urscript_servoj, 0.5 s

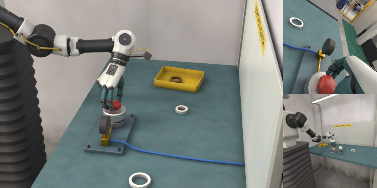R joints 45 -7 47 -38 -110 116, 536 -267 949, 0 0 -100, -46 -89 0, 45, tips 14 16 125, 24 76 126, 5 76 126, -10 43 56, -22 42 51. Torso joints 452. Base. Camera 698 -1535 1679, -5 88 -48, 100 5 0
servoj([0.7835, -0.1212, 0.8128, -0.6637, -1.9166, 2.0199])
rq_move(135)
set_thumb([0.014, 0.016, 0.125])
set_index([0.024, 0.076, 0.126])
set_middle([0.005, 0.076, 0.126])
set_ring([-0.010, 0.043, 0.056])
set_little([-0.022, 0.042, 0.051])
set_torso([0.452])
set_base([0.000, 0.000, 0.0000])

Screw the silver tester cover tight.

servoj([0.4946, -0.1398, 1.3079, -0.7390, -1.5911, 1.2065])
rq_move(106)
set_thumb([0.015, 0.011, 0.125])
set_index([0.024, 0.082, 0.126])
set_middle([0.006, 0.082, 0.126])
set_ring([-0.010, 0.041, 0.061])
set_little([-0.021, 0.039, 0.058])
set_base([0.000, 0.000, -0.0001])
